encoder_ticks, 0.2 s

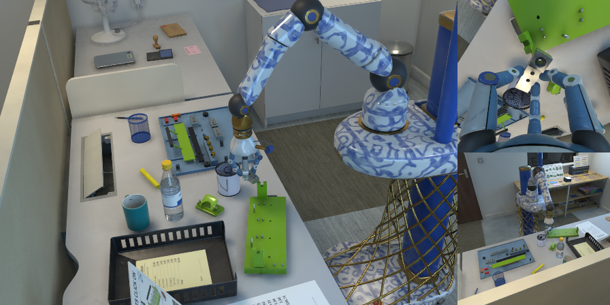R joints 8 44 9 102 -12 36 -11, 525 -11 124, -2 -1 -100, 94 33 -2, 24, tips 0 -26 147, 13 11 145, -14 11 144. Torso joints 594. Base. Camera 826 1358 1106, -15 -83 -54, -97 22 -6
2140,2548,2153,3211,1912,2458,1922,24,0,-26,147,13,11,145,-14,11,144,594,0,0,2048

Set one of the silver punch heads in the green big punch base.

2076,2563,2179,3183,1882,2476,1900,9,0,-15,143,8,4,142,-9,5,142,594,0,0,2048
